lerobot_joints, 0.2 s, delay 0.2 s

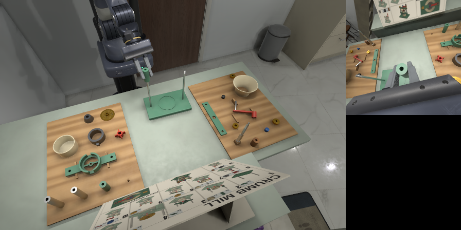R joints -7 4 116 2 13 -2, 490 52 1069, 73 9 -68, 12 -99 -1, 23. Torso joints 495. Base. Camera 1039 -62 1582, -53 22 -82, 38 93 0
{"j1.pos": -6.6, "j2.pos": 3.8, "j3.pos": 116.2, "j4.pos": 1.9, "j5.pos": 13.0, "j6.pos": -1.7, "grip.pos": 21, "t1.pos": 494.6, "forward.pos": 0.0, "left.pos": 0.0, "turn_left.pos": 0.0}

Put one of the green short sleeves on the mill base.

{"j1.pos": -6.8, "j2.pos": 4.7, "j3.pos": 116.8, "j4.pos": 1.3, "j5.pos": 11.5, "j6.pos": -1.0, "grip.pos": 15, "t1.pos": 494.7, "forward.pos": 0.1, "left.pos": -0.1, "turn_left.pos": 0.0}
